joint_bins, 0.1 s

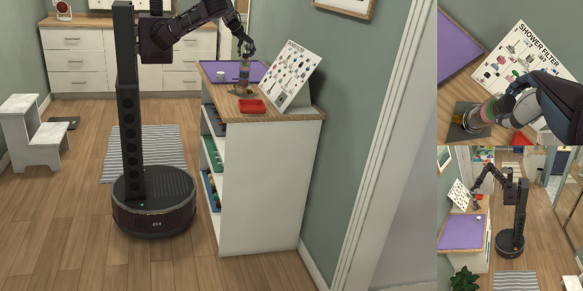R joints 131 38 -123 121 77 -63 86, 484 -100 1069, -1 1 -100, 100 -2 -1, 41, tips 13 12 105, 20 66 105, 5 66 106, -9 34 55, -18 33 49. Torso joints 654. Base. Camera -31 -1793 1463, 20 86 -46, 98 -21 5

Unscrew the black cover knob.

135 106 115 115 151 120 163 132 128 128 128 128 128 128 128 128 128 128 128 128 128 128 128 129 128 128 128
